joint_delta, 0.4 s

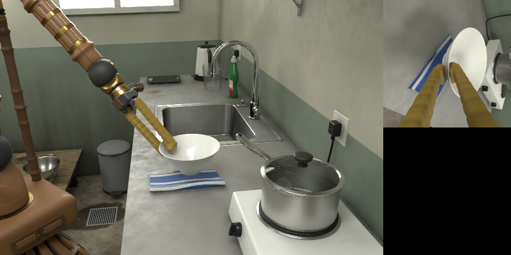R joints -35 3 139 -109 18 37, 625 308 100, 71 14 -69, 68 13 72, 8. Camera 1326 -423 578, -59 72 -38, 78 62 -3

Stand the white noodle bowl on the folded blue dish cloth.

R507506528396516604492
